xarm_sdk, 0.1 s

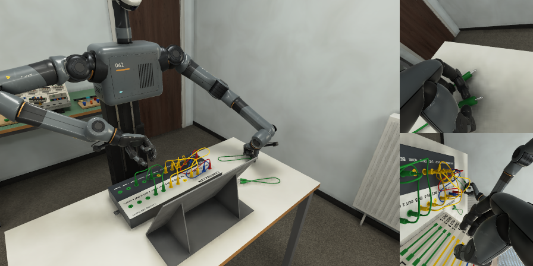R 382 -104 233, 70 24 -67, -33 94 0, 25, tips 17 26 123, 25 67 125, 6 67 124, -13 40 67. L 427 501 10, 0 0 -100, 89 -46 0, 1, tips 17 -32 107, 25 -55 109, 6 -45 66, -13 -42 58. Base. Camera 1104 -448 763, -68 57 -46, 63 77 2
right.set_servo_cartesian([382.1, -103.7, 233.4, -179.8, 47.7, -160.5])
right.set_gripper_position(220)
right.move_thumb(17.3, 25.9, 123.5)
right.move_index(25.4, 67.5, 125.0)
right.move_middle(5.6, 67.1, 124.5)
right.move_ring(-13.1, 40.4, 66.7)
left.set_servo_cartesian([426.9, 500.5, 9.8, -179.8, -0.1, 62.3])
left.set_gripper_position(12)
left.move_thumb(17.3, -32.2, 107.3)
left.move_index(24.7, -55.3, 109.0)
left.move_middle(5.6, -44.8, 65.5)
left.move_ring(-13.5, -42.1, 58.2)
base.move(0.0, 0.0, 0.0)

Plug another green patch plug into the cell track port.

right.set_servo_cartesian([382.1, -103.6, 233.2, -179.8, 47.7, -160.5])
right.move_thumb(17.0, 25.7, 123.3)
right.move_index(25.5, 68.1, 124.5)
right.move_middle(5.6, 67.5, 124.4)
right.move_ring(-13.1, 40.4, 67.3)
left.set_servo_cartesian([425.9, 500.7, 19.7, -179.7, 0.0, 62.3])
left.set_gripper_position(0)
left.move_thumb(18.3, -36.2, 105.9)
left.move_index(24.7, -51.7, 107.3)
left.move_middle(5.6, -44.9, 65.5)
left.move_ring(-13.2, -41.4, 58.9)
base.move(-0.1, 0.0, 0.0)
